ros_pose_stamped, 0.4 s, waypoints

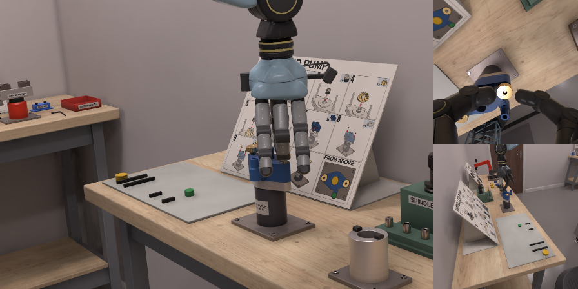R 694 -499 996, 0 0 -100, -35 -94 0, 27, tips 0 -26 158, 30 124 157, 0 24 160, -30 124 157. Base. Camera 224 -1652 1334, 28 93 -24, 95 -31 -8
pose: {position: {x: 0.6938, y: -0.4993, z: 0.9964}, orientation: {x: -0.984, y: 0.180, z: 0.001, w: 0.000}}
gripper: {position: 0.0267}
thumb: {thumb_x: 0.0000, thumb_y: -0.0262, thumb_z: 0.1581}
index: {index_x: 0.0303, index_y: 0.1242, index_z: 0.1570}
middle: {middle_x: 0.0000, middle_y: 0.0238, middle_z: 0.1601}
ring: {ring_x: -0.0303, ring_y: 0.1245, ring_z: 0.1568}
base: {forward: 0.0000, left: 0.0000, turn_left: 0.000}

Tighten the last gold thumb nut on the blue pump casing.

pose: {position: {x: 0.6939, y: -0.4993, z: 0.9966}, orientation: {x: -0.983, y: 0.183, z: 0.001, w: 0.001}}
gripper: {position: 0.0164}
thumb: {thumb_x: 0.0000, thumb_y: -0.0216, thumb_z: 0.1581}
index: {index_x: 0.0303, index_y: 0.1234, index_z: 0.1577}
middle: {middle_x: 0.0000, middle_y: 0.0182, middle_z: 0.1601}
ring: {ring_x: -0.0303, ring_y: 0.1245, ring_z: 0.1567}
base: {forward: 0.0001, left: 0.0000, turn_left: 0.000}
